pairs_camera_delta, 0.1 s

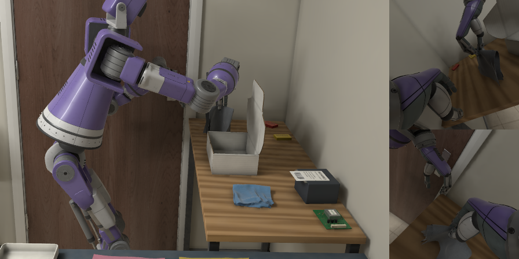R 105 -100 2115, -5 94 33, -8 -33 94, 0, tips 14 37 125, 20 52 126, 4 51 125, -13 47 122. L -25 -119 2226, 14 91 38, -96 23 -19, 42, tips 15 -19 125, 21 -75 126, 4 -75 125, -13 -76 121. Base. Camera 748, 6 -94 -33

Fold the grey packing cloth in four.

R: position x=+2 y=+9 z=-19 rotation rx=-2.1 ry=-0.1 rz=+0.0 thumb thumb_x=+3 thumb_y=+19 thumb_z=-7 index index_x=+0 index_y=-12 index_z=-5 middle middle_x=+1 middle_y=-4 middle_z=-2 ring ring_x=+0 ring_y=+0 ring_z=+0 | L: position x=+0 y=+1 z=+0 rotation rx=+0.0 ry=+0.0 rz=+0.1 grip=-1 thumb thumb_x=+0 thumb_y=+0 thumb_z=+0
